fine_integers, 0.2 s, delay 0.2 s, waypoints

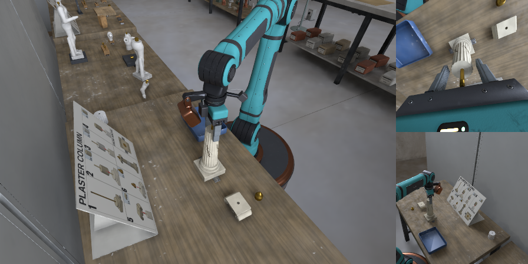R 472 93 204, 0 0 -100, 48 88 0, 63. Camera 913 439 717, -54 -50 -68, -69 72 2
47153,9294,20445,-7792,-30426,-18,6283

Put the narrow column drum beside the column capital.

47192,9293,20122,-7811,-30425,-19,6283
